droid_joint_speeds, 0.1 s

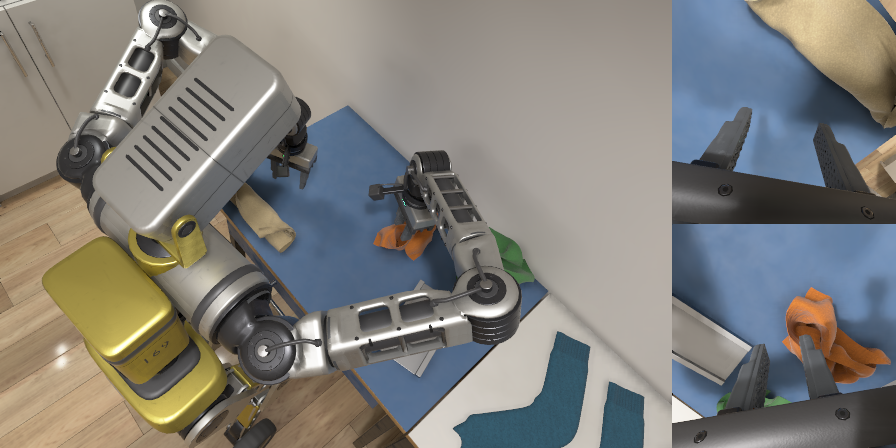R joints 117 40 -119 100 -72 76 -96, 454 -190 951, 0 0 -100, 52 86 0, 30. L joints 107 30 -115 109 -81 70 -85, 401 102 891, 0 0 -100, -36 93 0, 60. Torso joints 371. Base. Camera -84 -361 1789, 45 28 -85, 67 -73 11

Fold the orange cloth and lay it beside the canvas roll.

[-0.06, 0.01, -0.07, -0.09, -0.04, -0.07, 0.36, 0.73, 0.03, -0.08, 0.01, -0.14, 0.10, 0.02, 0.54, 0.50, 0.002, 0.000, 0.000, 0.00]
